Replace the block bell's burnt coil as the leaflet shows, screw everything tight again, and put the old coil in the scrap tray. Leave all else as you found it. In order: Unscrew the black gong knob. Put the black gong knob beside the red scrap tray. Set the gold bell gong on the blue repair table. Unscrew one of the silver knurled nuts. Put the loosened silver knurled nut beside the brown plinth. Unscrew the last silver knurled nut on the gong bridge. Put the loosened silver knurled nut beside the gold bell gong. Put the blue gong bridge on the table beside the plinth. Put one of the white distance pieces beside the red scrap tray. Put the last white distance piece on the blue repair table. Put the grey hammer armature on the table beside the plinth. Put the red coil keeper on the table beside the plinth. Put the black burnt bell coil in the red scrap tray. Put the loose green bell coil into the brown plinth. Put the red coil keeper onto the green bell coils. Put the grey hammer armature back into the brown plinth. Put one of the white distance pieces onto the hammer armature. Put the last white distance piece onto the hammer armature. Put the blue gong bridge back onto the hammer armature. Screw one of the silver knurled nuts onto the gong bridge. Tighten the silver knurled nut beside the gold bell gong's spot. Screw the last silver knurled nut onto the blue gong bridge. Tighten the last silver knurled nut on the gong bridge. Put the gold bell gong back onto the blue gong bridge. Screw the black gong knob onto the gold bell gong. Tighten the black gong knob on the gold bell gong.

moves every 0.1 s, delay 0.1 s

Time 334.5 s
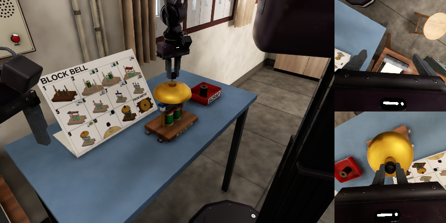C534 R505585434500600500416500446024e540485492 L446559300500600500471500404110e509456273

R501504500
R501504500
R501505500
R501505500
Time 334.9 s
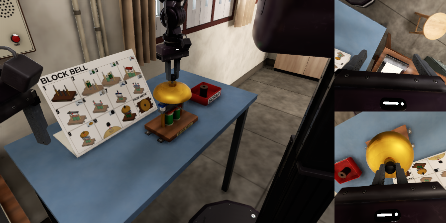C534 R505586434500600500416500446024e539486491 L446559300500600500471500404110e509456273

hold
hold
hold
R502501501
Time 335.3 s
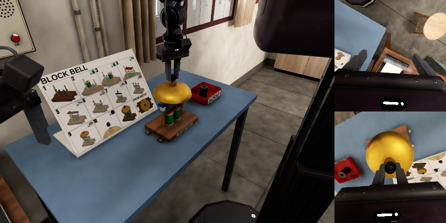C534 R505586434500600501416500446024e539486491 L446559300500600500471500404110e509456274

R502497501
R502495501
R502495501
R503498501
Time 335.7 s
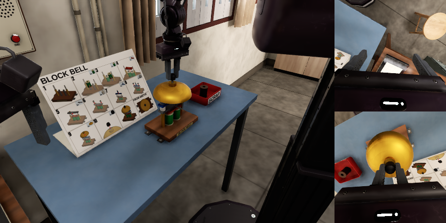C534 R505585434500600500416500446024e540486492 L446559300500600500471500404110e509456273

R502501501
R501503501
R501504501
R501505501
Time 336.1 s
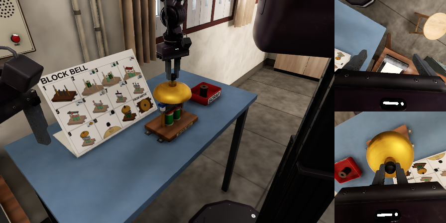C534 R505586434500600500416500446024e540486492 L446559300500600500471500404110e509456273

R501505500
R502503500
R502501500
hold
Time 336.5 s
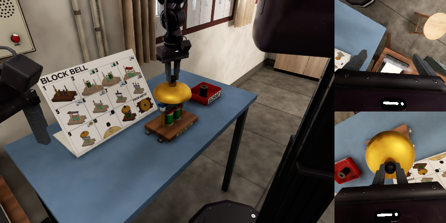C534 R505588435500600500416500446024e539487492 L446559300500600500471500404110e509456273

hold
R502501500
R502502500500504500500
R502502500500523500500
R502502500499544500500
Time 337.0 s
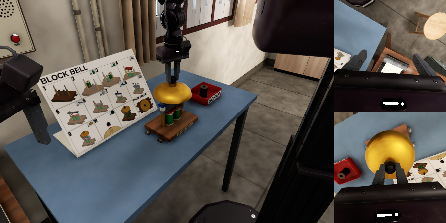C534 R505588435500600500415500448024e539487492 L446559300500600500471500404110e509456273

R501502500499554500500
R501502499500556500500e499509500
R501502499500557500500
R501502499499556500500
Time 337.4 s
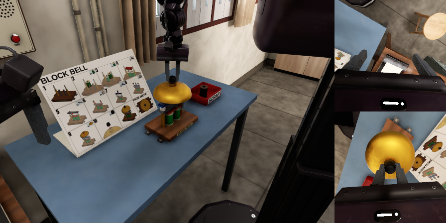C534 R505588435500600500402500519024e540491492 L446559300500600500471500404110e509457273

R501502499499556500500
R501502499500556500500e498500499
R501502499500556500500e497495499
R501502500499556500500
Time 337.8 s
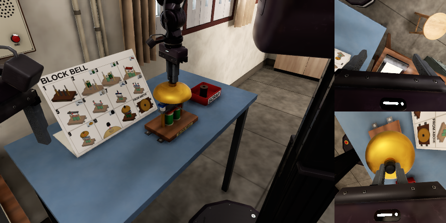C534 R505588435500600500449500586024e541493493 L446559300500600500471500404110e509456273

R501502500500557500500e499500500
R500502500500556500500e497498498
R500502500500556501500
R500502500500556501500e499503499
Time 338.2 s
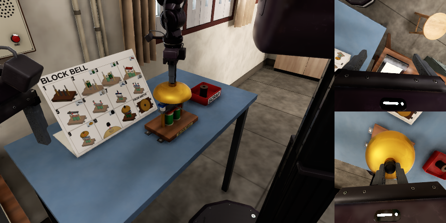C534 R505588435500600500531500595024e541492493 L446559300500600500471500404110e509457273

R500502500500557500500e497498498
R500502500500556500500
R501502501500556500500e500506499
R501502501500557500500e499498500
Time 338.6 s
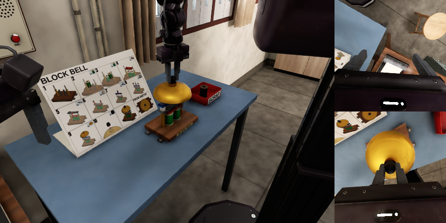C534 R505588434500600500591500540024e541493493 L446559300500600500471500404110e509456274

R501502501500557500500e498497499
R501502501500556500500
R501502500500556500500e499505499
R501502500500556500500e497498498
